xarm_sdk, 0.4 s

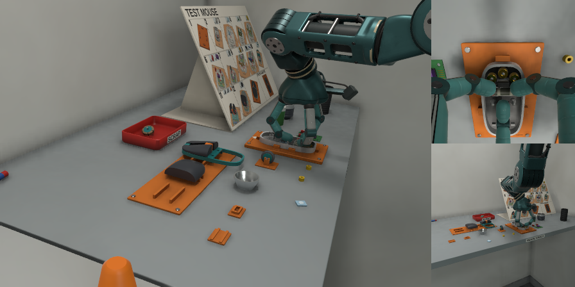R 215 -340 16, -5 5 -100, 94 34 -3, 22, tips 0 -19 136, 17 10 136, -17 10 136. Base. Camera 633 317 307, -31 -87 -38, -95 30 8
arm.set_servo_cartesian([214.9, -340.2, 16.0, -178.0, -3.7, 109.7])
arm.set_gripper_position(127)
arm.move_thumb(0.0, -19.3, 136.0)
arm.move_index(16.6, 9.6, 136.0)
arm.move_middle(-16.9, 9.8, 136.3)
base.move(0.0, 0.0, 0.0)

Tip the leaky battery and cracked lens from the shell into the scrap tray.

arm.set_servo_cartesian([215.9, -341.2, 14.9, -178.0, -3.6, 109.7])
arm.set_gripper_position(12)
arm.move_thumb(0.0, -14.3, 136.0)
arm.move_index(12.6, 7.6, 136.0)
arm.move_middle(-12.9, 7.7, 136.4)
